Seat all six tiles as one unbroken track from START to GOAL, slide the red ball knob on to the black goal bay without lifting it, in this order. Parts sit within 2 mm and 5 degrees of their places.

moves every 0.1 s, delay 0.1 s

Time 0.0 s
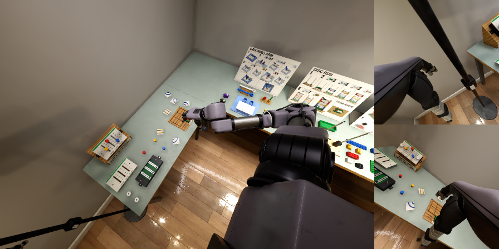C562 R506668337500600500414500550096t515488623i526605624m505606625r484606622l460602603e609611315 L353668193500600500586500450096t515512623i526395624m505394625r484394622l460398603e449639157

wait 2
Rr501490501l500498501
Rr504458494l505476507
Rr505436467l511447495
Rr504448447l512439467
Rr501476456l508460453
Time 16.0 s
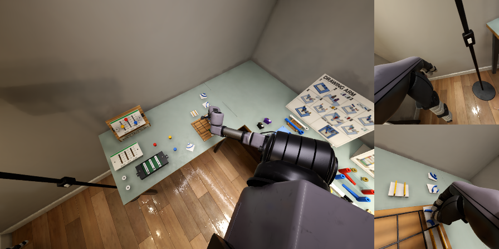C562 R541711380497599513515488598000t515540624i521554626m505553625r488542556l472539551e594638295 L351667199500600500585500448096t515512623i526395624m505394625r484394622l460398603e445638160

R500509500500499500500
R500506497
R499502495
R500503497496501501500
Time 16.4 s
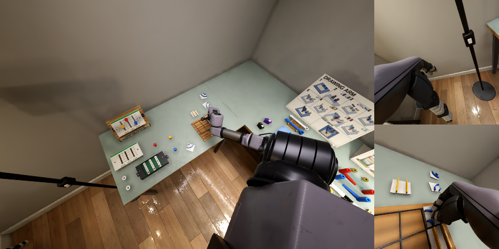C562 R541713379497599513514488598000t515541624i521554626m505554625r488542556l472539551e593639294 L351667199500600500585500448096t515512623i526395624m505394625r484394622l460398603e445638160

R501504501493501501500t500505498i500496498m500498499l500501500
R501501503495500501500t500501499i500498499m500499499
R501500502t500499500i500501500l500499500
Rm500501500l500499500
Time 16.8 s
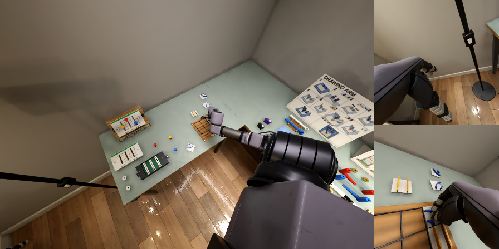C562 R542714379495600507514494599000t515540624i521554626m505554625r488542556l472540551e593638295 L351667199500600500585500448096t515512623i526395624m505394625r484394622l460398603e445638160

Rt500499500i500501500m500501500
Rt500499500i500501500m500502500
Rt500497500i500503500m500504500
Rt500495500i501505500m500504500r500499503l500499502
Rt500494500r500499505l500499505
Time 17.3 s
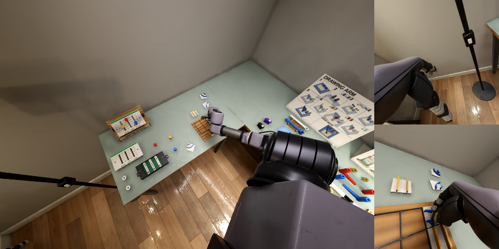C562 R542713379495600507514494599004t515538624i521557626m505557625r488542556l472539551e594638296 L351667199500600500585500448096t515512623i526395624m505394625r484394622l460398603e445638160

R500499500t500494501r500499505l500499506
R499491499r500499506l500499505
R498483497499499500500t500499500r500499505l500500503
R492477487499496499500t500502500i500499500r500499504l500500502
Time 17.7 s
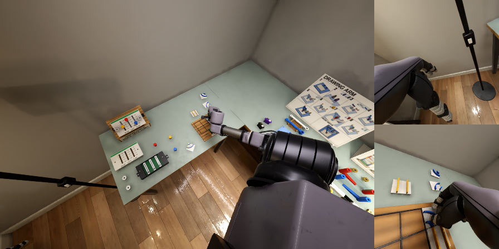C562 R541710379495600506514494599013t515531625i522560626m505559625r489540564l473538558e596636297 L351667199500600500585500448096t515512623i526395624m505394625r484394622l460398603e445638160

R484478474499492499500
R474487458499488499500t500502500r500500501
R469496450499486498500
R466500446499485498500
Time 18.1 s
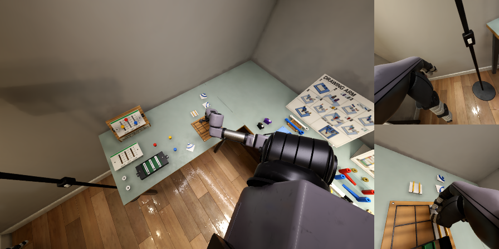C562 R533704366496600505501495600010t515534625i522559626m505559625r489540566l473538559e599636293 L351667199500600500585500448096t515512623i526395624m505394625r484394622l460398603e445638160

R467500447498484498500
R467501447498483499500
R467501448498484499500
R466504447498484499500
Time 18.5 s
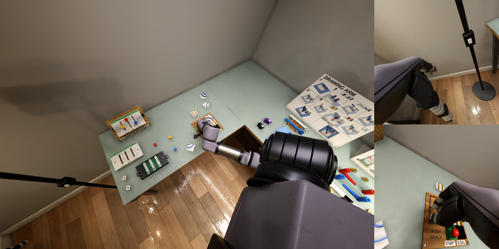C562 R519704344498600503478497598010t515534625i522559626m505559625r489540566l473538559e593644274 L351667199500600500585500448096t515512623i526395624m505394625r484394622l460398603e445638160

R466506448498485499500
R473509456498487499500
R482511468499491500500
R492508483499495500500
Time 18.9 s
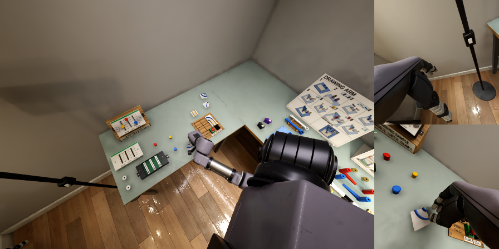C562 R507707324500600500459500591010t515534625i522559626m505559625r489540566l473538559e580649251 L350667199500600500585500448096t515512623i526395624m505394625r484394622l460398603e445638160

hold
R500500500
hold
R500502500
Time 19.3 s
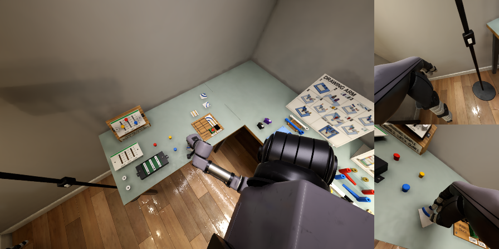C562 R506708321500600500457500590010t515534625i522559626m505559625r489540566l473538559e577649247 L351667199500600500585500448096t515512623i526395624m505394625r484394622l460398603e445638160

R499509499
R499516498
R500517498
R500513499t500502500i500497500m500499501
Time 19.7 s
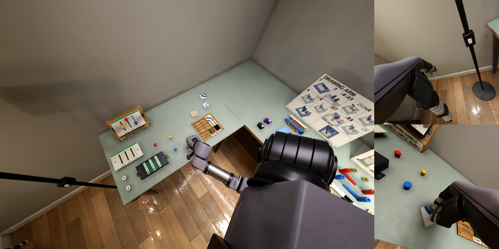C562 R505713321500600500457501590010t515534625i522559626m505559625r489540566l473538559e577649247 L351667199500600500585500448096t515512623i526395624m505394625r484394622l460398603e445638160

R500507500t500506500i499494500m500496501
hold
Rt500506500i499493500m500494500
Ri500498499m500496499
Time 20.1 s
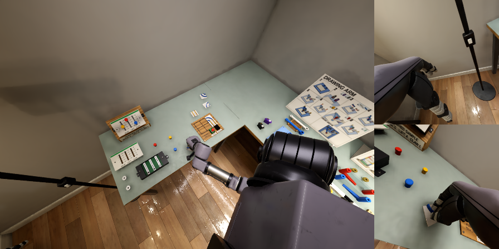C562 R505715321500600500457500590003t515538625i521555626m505556626r489540566l473538559e576650247 L351667199500600500585500448096t515512623i526395624m505394625r484394622l460398603e445638160

R501501499t500505498i500496498m500497498
R501500499t501510496i500495497m500496497r500500497l500500497
R501494499
R501487501500499501500t501510497i499494498m500495498r500500497
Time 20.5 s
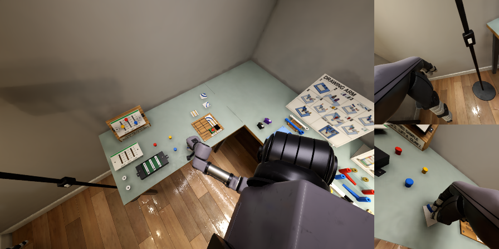C562 R505714321500600500457500590000t515539624i521554625m505555625r489540564l473538557e577649247 L351667199500600500585500448096t515512623i526395624m505394625r484394622l460398603e445638160

R503480509500491501500r500500497l500500498
R508477518501482500500
R511480526501472500500r500500497l500500498
R512486528500465501500
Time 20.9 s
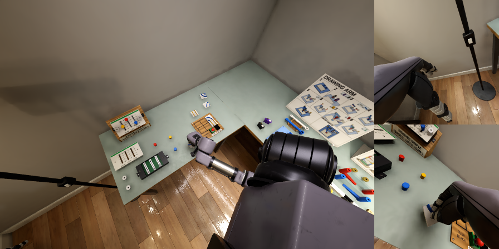C562 R507707325499600500442499581000t515539625i521554626m505554625r489540561l473538555e583648253 L351667199500600500585500448096t515512623i526395624m505394625r484394622l460398603e445638160

R513492529500463501500r500501497l500501498
R514496529500462501500
R515498527500462501500
R515499526501463502500r500501498l500501498
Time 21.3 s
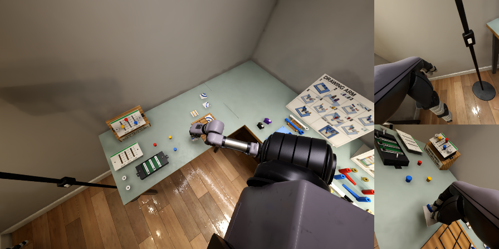C562 R513704337499600500408499539000t515539625i521554626m505554625r488541558l473539553e601638283 L351667199500600500585500448096t515512623i526395624m505394625r484394622l460398603e445638160

R516500525501463501500
R516501525501463501500
R517500524501463501500
R518500522501463501500
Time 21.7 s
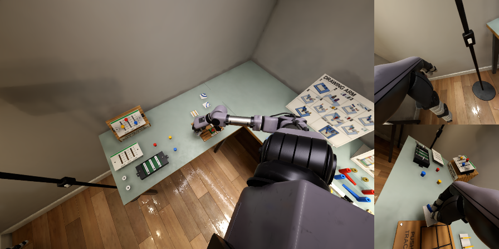C562 R520704347497600502401497487000t515539625i521554626m505554625r488542556l472540551e605621309 L351667199500600500585500448096t515512623i526395624m505394625r484394622l460398603e445638160

R518499520501462501500
R518499518501462501500
R519500517501462500500
R520504515501463500500
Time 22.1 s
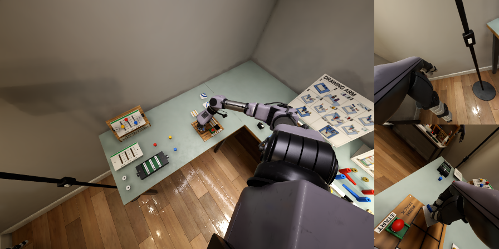C562 R527704355494600502422497437000t515539625i521554626m505554625r488542556l472540551e597618320 L351667199500600500585500448096t515512623i526395624m505394625r484394622l460398603e445638160

R521508514501462500500
R521510512502463499500
R517509509502470499500
R512507506501478499500
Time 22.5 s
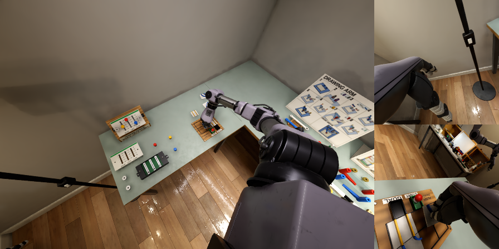C562 R536707361492600502468499405000t515539625i521554626m505554625r488542556l472540551e582626322 L351667199500600500585500448096t515512623i526395624m505394625r484394622l460398603e445638160

R507504503500488499500
R502502501500496498500
hold
hold
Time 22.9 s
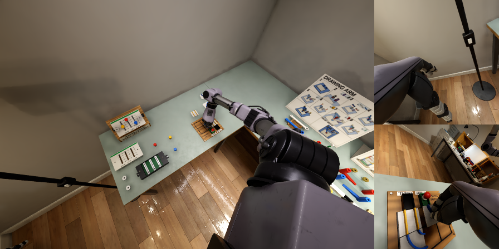C562 R538708362493600501479499402000t515539625i521554626m505554625r488542556l472540551e578628322 L351667199500600500585500448096t515512623i526395624m505394625r484394622l460398603e445638160

R500507499500499499500
R500513499500498499500
R499515498
R500510499
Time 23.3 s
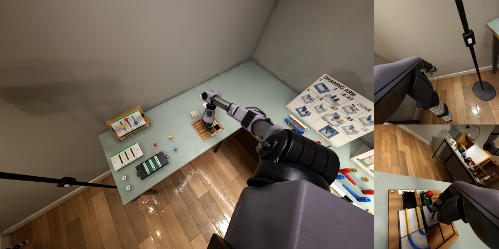C562 R538711361494600500481499402000t515539625i521554626m505554625r488542556l472540551e575630321 L351667199500600500585500448096t515512623i526395624m505394625r484394622l460398603e445638160

R503506499
R506503500
R504504500500500496500
R500504499499500493500t501508497i500496498m500498499r500501500l500501500
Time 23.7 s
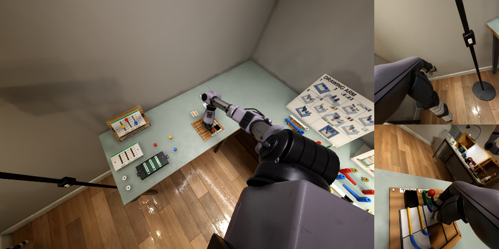C562 R539713361495600500481500402000t515539625i521554625m505554625r488542556l472540551e572631321 L351667199500600500585500448096t515512623i526395624m505394625r484394622l460398603e445638160

R497502499499500494500t501503500i500499500m500499500l500501500
R497502499t500499500i500501500m500500499r500499500l500499500
Rm500501500r500499500l500499500
Rt500499500i500501500
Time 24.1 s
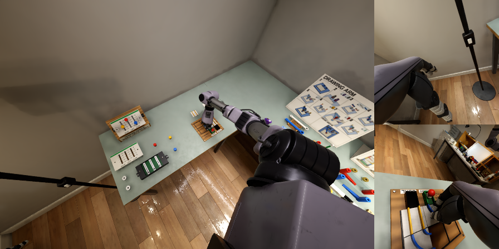C562 R538713361501600500481500402001t515539625i521555626m505555625r488542556l472539551e569632321 L351667199500600500585500448096t515512623i526395624m505394625r484394622l460398603e445638160

Rt500498500i500501500m500501500
Rt500496500i500503500m500504500
Rt499494500i500505500m500506500r500499503l500499502
Rt499494500m500507500r500499505l500499505
R500500499t499494500r500500507l500499505
R501492499i500502500m500506502r500499506l500499505
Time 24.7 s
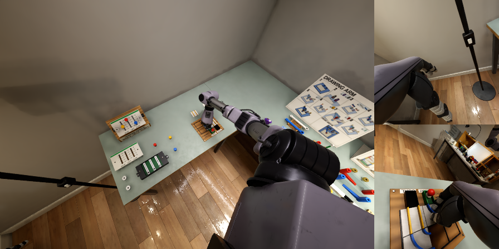C562 R538714362501600500481500402008t515535624i521559625m505557624r488541559l473538553e568632321 L351667199500600500585500448096t515512623i526395624m505394625r484394622l460398603e445638160

R500483500500502500500t500499500m500505502r500499505l500499504
R491478501500510500500t500502500i500499500m500500501
R478478499500519500500i500499500m500497500
R467486495500529501500
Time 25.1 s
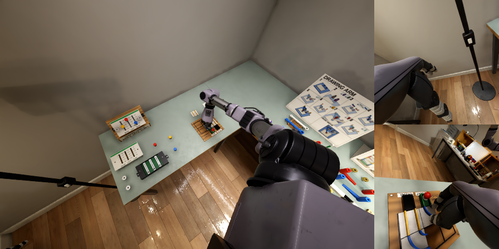C562 R536707362501600500472500404014t515533624i522560626m505563626r489540565l473537559e576628322 L351667199500600500585500448096t515512623i526395624m505394625r484394622l460398603e445638160

R460496492500537501500
R458505492500540501500
R459510493500539501500
R466511495500533501500
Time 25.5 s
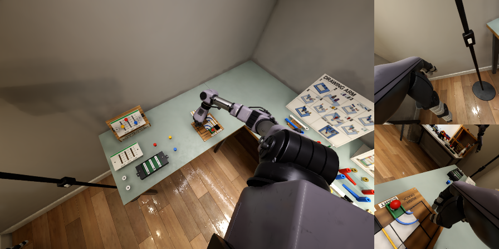C562 R519705359501600500428501430011t515534624i522560626m505560626r489540566l473537559e581630319 L351667199500600500585500448096t515512623i526395624m505394625r484394622l460398603e445638160

R474509496500524501500
R486505498501513501500
R495502499501505501500
hold
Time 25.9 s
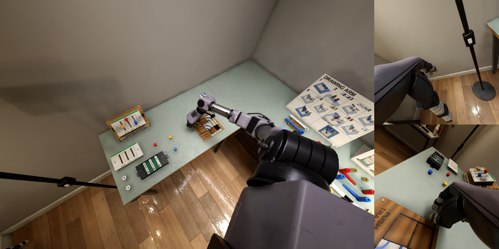C562 R510708358501600500411500454011t515534624i522560626m505560626r489540566l473537559e580633315 L351667199500600500585500448096t515512623i526395624m505394625r484394622l460398603e445638160

R500500501
B501499500
B505492500
B512480500
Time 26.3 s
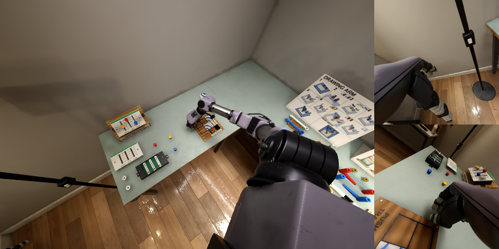C562 R510709358500600500411500455011t515534624i522560626m505560626r489540566l473537559e581633315 L351667199500600500585500448096t515512623i526395624m505394625r484394622l460398603e445638160

B519466500
B525456500
B527452500
B525456500
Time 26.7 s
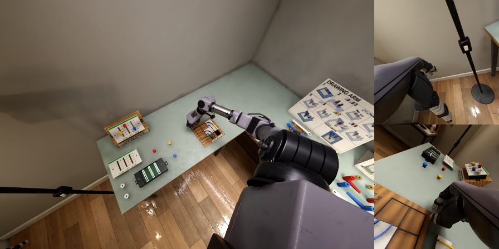C561 R511708368500600500411500454011t515534624i522560626m505560626r489540566l473537559e582632328 L353667207500600500586500448096t515512623i526395624m505394625r484394622l460398603e448638172

B519466500
B511480500
hold
hold
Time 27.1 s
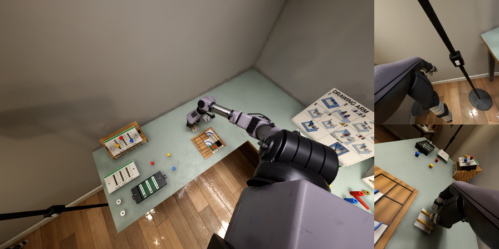C561 R510707361500600500411500454011t515534624i522560626m505560626r489540566l473537559e581631318 L351666201500600500586500448096t515512623i526395624m505394625r484394622l460398603e446637162

hold
hold
hold
hold
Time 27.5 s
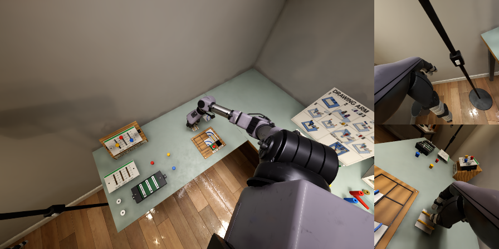C562 R510707360500600500411500454011t515534624i522560626m505560626r489540566l473537559e581631317 L351666200500600500586500448096t515512623i526395624m505394625r484394622l460398603e446637162

hold
R500509500
R500517500
R499518500
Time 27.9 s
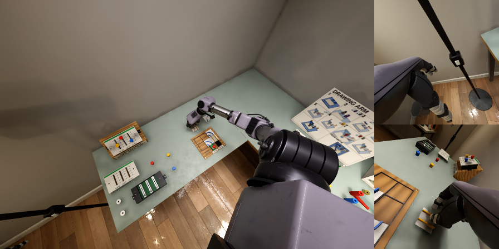C562 R510709360500600500411500454011t515534624i522560626m505560626r489540566l473537559e580632317 L351666200500600500586500448096t515512623i526395624m505394625r484394622l460398603e446637162

R500513501t500501500i500498500m500498500
R500507501t500504500i499494500m500494500
Rt500504500
Rt500504500i500499500m500494500
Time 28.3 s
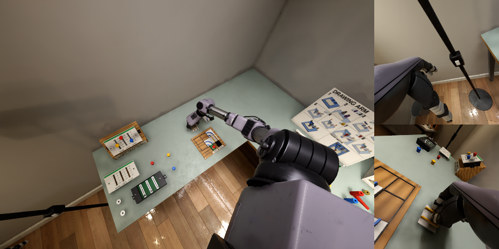C562 R510714360500600500411500454007t515535624i521558626m505556626r489540566l473537559e576634316 L351666200500600500586500448096t515512623i526395624m505394625r484394622l460398603e446637162

Rt500505500m500495500
Rt500506500
R501500499m500500499
R501496500t500505498i500496499m500497498
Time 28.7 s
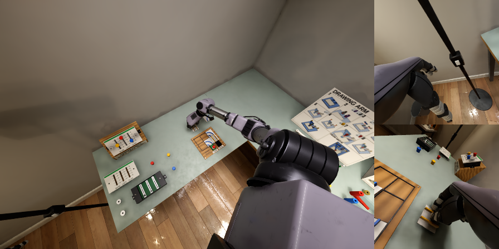C562 R509713360500600500411500454002t515538625i521557626m505553626r489540566l473537559e576634316 L351666200500600500586500448096t515512623i526395624m505394625r484394622l460398603e446637162

R501490500500502500500t501508497i499494498m500494497r500501498l500501498
R505481498500509500500t501507497i499493498r500500497l500500497
R510476494500518501500t501508497m500494498
R514480490500527502500t501509497r500500497l500500498
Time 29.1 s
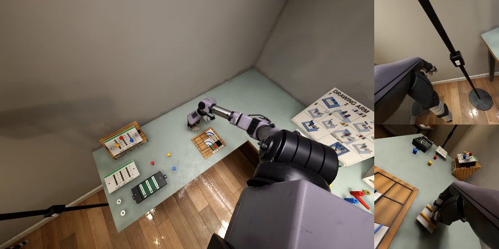C562 R511708360500600501408500462000t515539624i521555625m505551625r489540563l473538557e581632316 L351666200500600500586500448096t515512623i526395624m505394625r484394622l460398603e446637162

R516487487500533502500r500500497l500500498
R516494485499536502500m500496498l500500498
R516499485499536503500r500500497l500500498
R516503486500537503500
